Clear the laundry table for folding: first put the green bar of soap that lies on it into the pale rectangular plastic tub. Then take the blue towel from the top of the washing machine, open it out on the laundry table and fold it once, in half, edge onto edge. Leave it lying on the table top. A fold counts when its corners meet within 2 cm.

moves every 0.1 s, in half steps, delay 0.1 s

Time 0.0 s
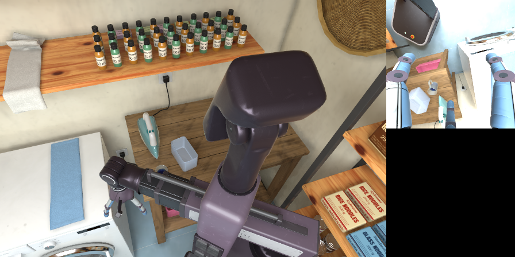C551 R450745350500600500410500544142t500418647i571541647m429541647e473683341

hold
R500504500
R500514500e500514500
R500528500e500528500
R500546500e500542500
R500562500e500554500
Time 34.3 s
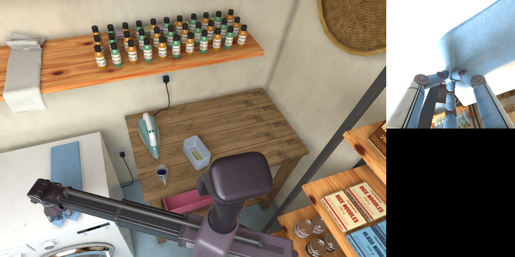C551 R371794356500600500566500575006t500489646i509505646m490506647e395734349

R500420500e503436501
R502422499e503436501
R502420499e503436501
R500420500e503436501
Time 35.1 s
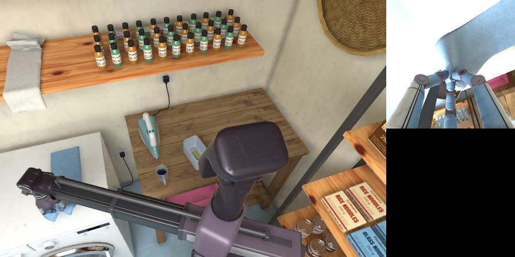C551 R371773356500600500566500575006t500489646i509505646m490506647e395711349

R500422500e503436501
R500422500e503436501
R502422499e503436501
R502422499e503436501
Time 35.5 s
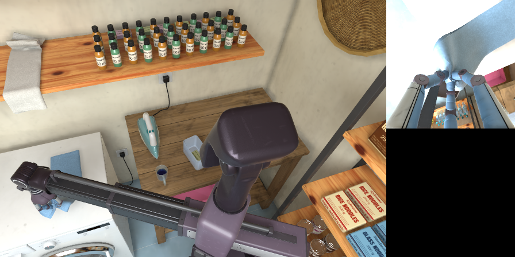C551 R371764356500600500566500575006t500489646i509505646m490506647e395704349

R502422499e503436501
R500422500e502436499
R500420500e500436500
R500422500e500436500
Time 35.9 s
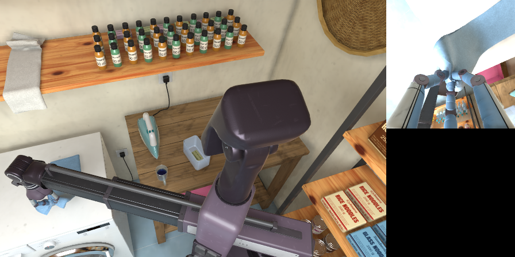C551 R371754356500600500566500575006t500489646i509505646m490506647e395694349

R500420500e503436501
R500420500e503436501
R500422500e503436501
R500422500e503436501
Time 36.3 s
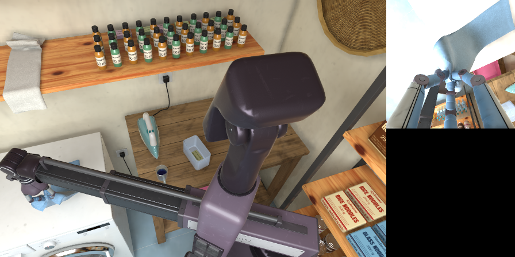C551 R371744356500600500566500575006t500489646i509505646m490506647e395684349

R500422500e503436501
R502422499e503436501
R502422499e503436501
R503428501e503436501
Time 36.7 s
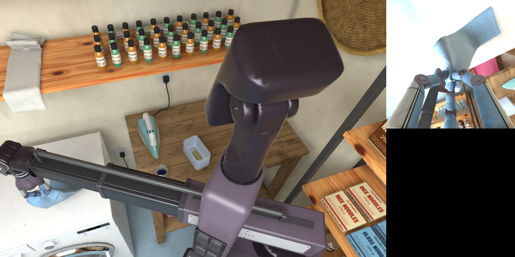C551 R371734356500600500566500575006t500489646i509505646m490506647e395674349

R500436500e503436501
R500446500e501448502
R500460500e500462500
R500476500
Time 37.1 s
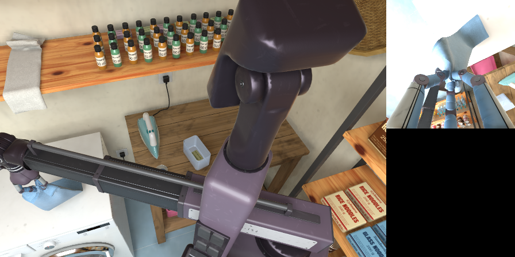C551 R371725356500600500566500575006t500489646i509505646m490506647e395664349

hold
hold
hold
hold
